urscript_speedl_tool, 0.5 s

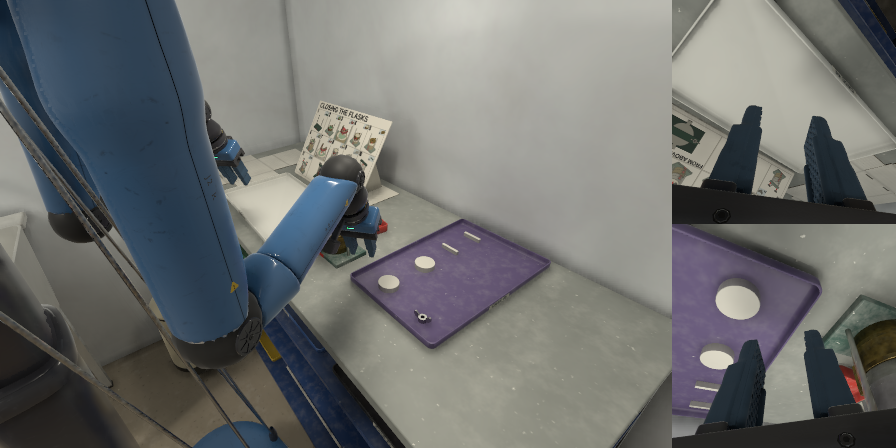R 33 458 643, 17 93 34, -93 4 36, 32. L -289 391 903, 20 91 37, -93 6 36, 35. Base. Camera 580, -3 52 85, 100 6 0

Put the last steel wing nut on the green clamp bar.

speedl(in_tool([0.104, -0.166, 0.043, -0.19, 0.37, -1.42]), a=5) # right
rq_move(168) # right
speedl(in_tool([0.000, 0.000, 0.000, 0.00, 0.00, 0.00]), a=5) # left
rq_move(161) # left
set_base([0.000, 0.000, 0.000])
